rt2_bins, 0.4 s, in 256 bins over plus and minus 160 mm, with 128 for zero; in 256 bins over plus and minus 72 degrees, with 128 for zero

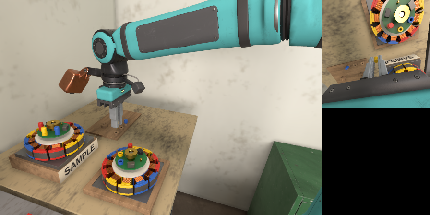R 597 11 118, 0 -1 -100, -25 97 -1, 12. Base. Camera 215 364 408, 49 -77 -42, -83 -56 6

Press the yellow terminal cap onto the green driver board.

0 88 160 127 128 128 128 255 128 128 128
